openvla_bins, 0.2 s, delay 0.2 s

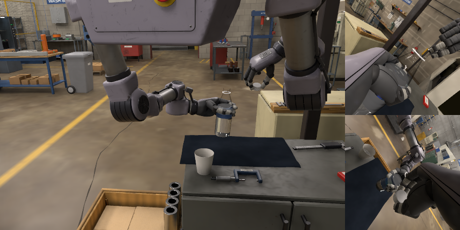R 317 -110 994, 0 77 64, -100 3 -3, 26, tips 15 26 124, 22 67 125, 5 67 125, -12 41 60, -27 39 54. L 230 -17 1031, 79 36 -49, -60 33 -72, 23, tips 16 -27 122, 22 -68 124, 5 -62 123, -13 -71 121, -35 -80 109. Base. Camera 515, -3 -94 -34

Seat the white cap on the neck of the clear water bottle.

121 130 136 118 126 126 25 129 136 125 128 124 127 128 124 126 128 128 127 128 128 126 138 139 140 124 130 128 21 128 128 128 128 128 128 128 128 128 128 128 128 128 128 128 128 128 128
